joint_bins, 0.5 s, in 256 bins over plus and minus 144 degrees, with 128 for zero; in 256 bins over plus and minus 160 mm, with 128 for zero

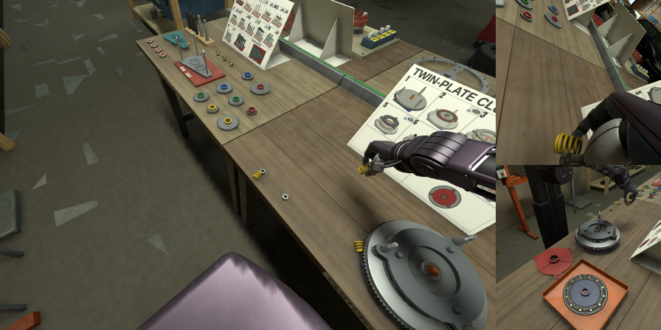R joints 103 14 -120 94 71 -34 49, 527 80 995, 2 -2 -100, 69 72 0, 9, tips 13 24 104, 13 53 105, 6 37 52, -8 35 47, -18 35 43. Torso joints 719. Base. Head 50 55. Camera 98 54 1430, 37 44 -82, 77 -64 0

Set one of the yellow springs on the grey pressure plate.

131 132 125 139 111 118 136 0 128 128 128 128 128 128 128 128 128 128 128 128 128 128 128 128 128 128 128 128 128
